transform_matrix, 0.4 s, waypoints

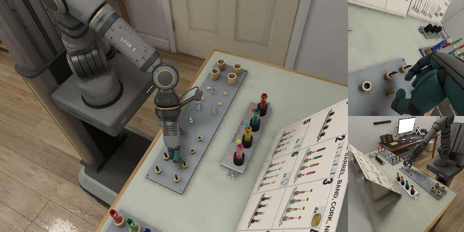R 444 -105 899, 0 0 -100, 48 -88 0, 10, tips 15 24 91, 15 56 91, 5 36 62. Base. Camera 731 -416 1636, -39 45 -80, 84 53 -12
matrix: 0.876 0.482 -0.002 0.444 0.482 -0.876 0.001 -0.105 -0.001 -0.002 -1.000 0.899; gripper: 0.010; thumb: 0.015 0.024 0.091; index: 0.015 0.056 0.091; middle: 0.005 0.036 0.062
base: 0.000 0.000 0.000

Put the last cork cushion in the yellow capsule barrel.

matrix: 0.876 0.482 0.000 0.443 0.482 -0.876 0.000 -0.107 0.000 0.000 -1.000 0.869; thumb: 0.015 0.023 0.091; index: 0.015 0.055 0.091; middle: 0.005 0.037 0.062
